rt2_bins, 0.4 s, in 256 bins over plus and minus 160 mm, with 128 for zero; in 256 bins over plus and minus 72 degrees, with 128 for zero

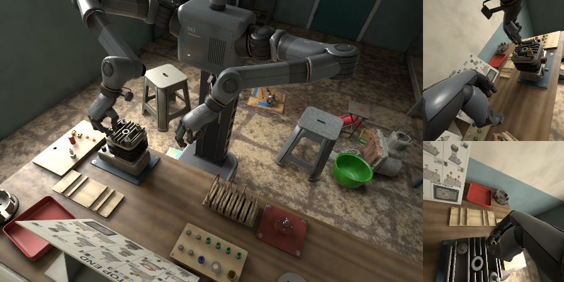R 571 -136 200, -16 12 -98, 79 -58 -20, 4, tips 12 36 123, 24 53 124, 6 60 125, -13 41 57. L 505 145 243, 0 0 -100, -83 56 0, 47, tips 17 -15 124, 26 -78 125, 6 -78 125, -13 -40 66. Base. Camera 1014 399 832, -65 -24 -72, -43 90 9

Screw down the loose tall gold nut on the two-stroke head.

0 128 125 129 128 128 42 255 129 133 124 128 127 127 128 125 126 128 129 127 128 128 128 128 128 128 129 128 128 128 128 128 128 128 128 128 128 128 128 128 128 128
